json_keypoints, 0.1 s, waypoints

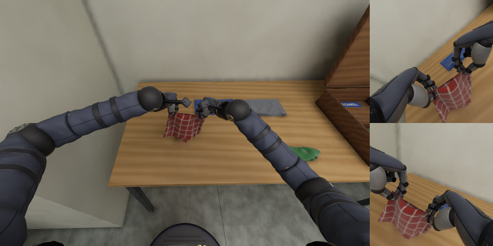R 581 -64 191, 13 41 -90, 99 5 16, 0, tips 15 40 123, 23 55 125, 6 55 124, -10 43 56, -22 42 51. L 580 47 209, 10 -11 -99, -98 17 -12, 0, tips 16 -39 123, 24 -55 125, 6 -54 124, -11 -43 56, -22 -42 51. Base. Head 0 50. Camera 127 -1 678, 64 0 -77, 0 -100 0
{"right": {"points": [565.8, -113.1, 300.0, 571.4, -64.8, 189.8, 591.1, -63.8, 193.1], "thumb": [15.3, 40.1, 123.0], "index": [22.9, 54.9, 124.7], "middle": [6.0, 55.0, 124.4], "ring": [-10.4, 43.0, 56.2], "little": [-22.4, 42.0, 50.5]}, "left": {"points": [567.2, 59.8, 328.2, 569.8, 48.7, 208.3, 589.4, 45.3, 210.7], "thumb": [16.3, -39.3, 123.2], "index": [23.9, -54.7, 125.0], "middle": [5.7, -54.0, 124.1], "ring": [-10.5, -42.9, 55.8], "little": [-22.3, -41.8, 50.6]}, "base": [0.0, 0.0, 0.000], "head": [0.000, 0.872]}

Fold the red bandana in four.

{"right": {"points": [573.1, -101.3, 290.8, 580.3, -68.9, 175.0, 600.6, -67.4, 178.5], "thumb": [16.6, 50.0, 119.8], "index": [21.9, 49.7, 122.7], "middle": [5.4, 51.2, 122.8], "ring": [-10.6, 42.7, 56.4], "little": [-21.9, 42.0, 50.9]}, "left": {"points": [573.8, 75.5, 293.1, 578.5, 47.9, 176.0, 598.0, 44.9, 179.2], "thumb": [16.8, -50.4, 119.2], "index": [22.3, -48.9, 122.7], "middle": [5.5, -49.9, 122.2], "ring": [-9.8, -43.2, 56.5], "little": [-21.3, -41.0, 51.2]}, "base": [-0.4, 0.0, 0.000], "head": [0.000, 0.875]}
